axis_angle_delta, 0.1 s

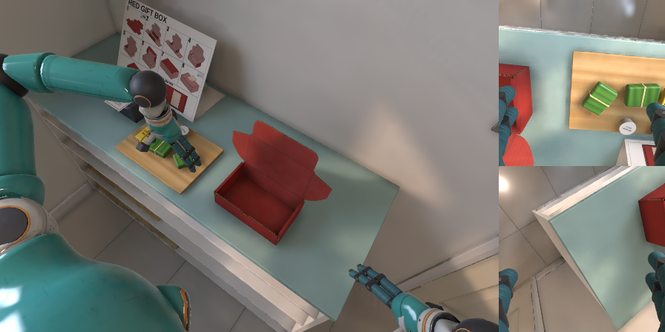R 422 -344 988, 20 36 -91, 34 85 41, 126, tips 0 -75 145, 12 74 147, -12 74 147. L 420 255 1002, 10 1 -99, -9 100 1, 126, tips 0 75 145, 12 -74 147, -12 -74 147. Base. Camera 145 -169 1645, 48 31 -82, 62 -78 7

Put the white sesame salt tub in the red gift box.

right position: 0.0 0.1 0.0; rotation: -0.99 0.12 0.09 0.1; thumb: 0.0 0.0 0.1; index: 0.0 0.0 0.0; middle: 0.0 0.0 0.0
left position: 0.0 0.0 0.0; thumb: 0.0 0.0 0.0; index: 0.0 0.0 0.0; middle: 0.0 0.0 0.0
base: 0.8 3.1 -0.9
